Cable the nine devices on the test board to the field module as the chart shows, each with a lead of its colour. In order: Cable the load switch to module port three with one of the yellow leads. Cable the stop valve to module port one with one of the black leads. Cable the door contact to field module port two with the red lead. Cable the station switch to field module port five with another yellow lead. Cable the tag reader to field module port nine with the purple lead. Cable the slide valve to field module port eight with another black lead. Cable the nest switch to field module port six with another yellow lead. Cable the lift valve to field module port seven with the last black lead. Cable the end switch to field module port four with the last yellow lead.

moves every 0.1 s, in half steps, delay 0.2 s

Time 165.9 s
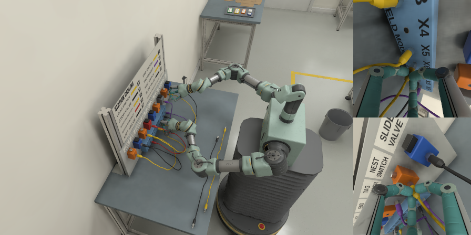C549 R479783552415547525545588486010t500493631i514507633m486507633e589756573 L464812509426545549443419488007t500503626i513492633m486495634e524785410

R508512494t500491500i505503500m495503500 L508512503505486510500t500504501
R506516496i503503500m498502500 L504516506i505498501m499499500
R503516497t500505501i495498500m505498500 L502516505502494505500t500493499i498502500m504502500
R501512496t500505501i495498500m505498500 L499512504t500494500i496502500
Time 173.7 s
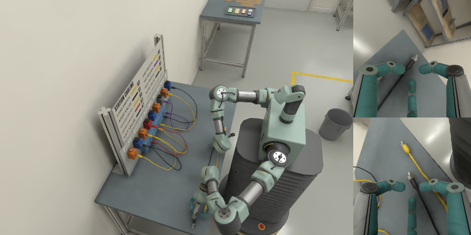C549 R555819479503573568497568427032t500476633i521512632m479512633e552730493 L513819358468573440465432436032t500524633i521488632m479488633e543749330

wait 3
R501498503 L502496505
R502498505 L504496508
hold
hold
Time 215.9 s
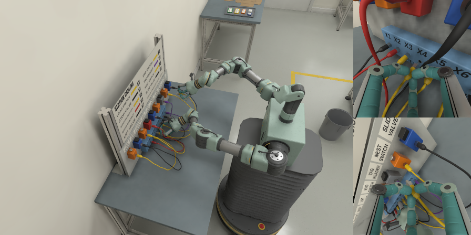C549 R496774543429567521564574480010t500491632i513506632m486506633e592744575 L461813490413542473453452574009t500508629i514494633m487495633e529764441

L496498499
L494498500
L492498499
L492498499502504501500
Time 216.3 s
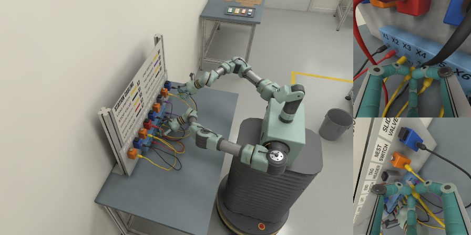C549 R496774543429567521564574480010t500491632i514506632m486506633e592744575 L460813490414543473453453575009t500508629i514494633m487495633e529764441

L494496498501506503500
L494496498501506504500
hold
L497496497501502503500
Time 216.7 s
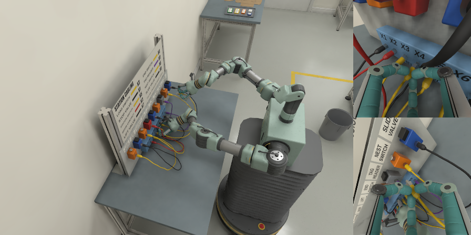C549 R496774543429567521564574480010t500491632i514506632m486506633e592744575 L459813490413543475455453576009t500507629i514494633m487494633e529764441

hold
hold
hold
L496496499501508503500t500494497i484508489m517508488
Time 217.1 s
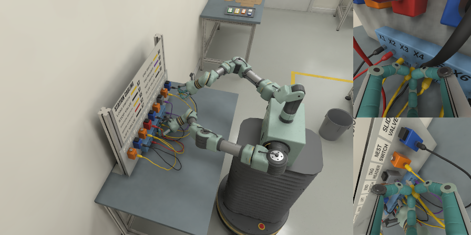C549 R496774543429567521564574480010t500491632i514506632m486506633e592744575 L458813491412542476456452576009t500507629i514493633m487494633e529764440

L496496499502518505500t500490493i479511482m522511481
L496496501502526505500t500490493i478511482
L496494501502530505500m523511480
L497492501502530505500t500497498i484509487m517508486
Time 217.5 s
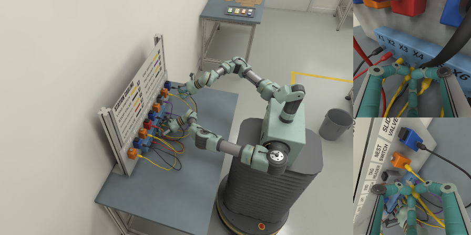C549 R496774543429567521564574480010t500491632i514506632m486506633e592744575 L458813491411541481461451578007t500505628i514493633m487494634e527763437

L500492500502530507500t500509504i495503495m506501494
L503492499504530508500t500517507i503498499m497496498
L504496495504528506500t500518507i505497499m496495498
L504500489503524503500t500510504i505497501m495494500
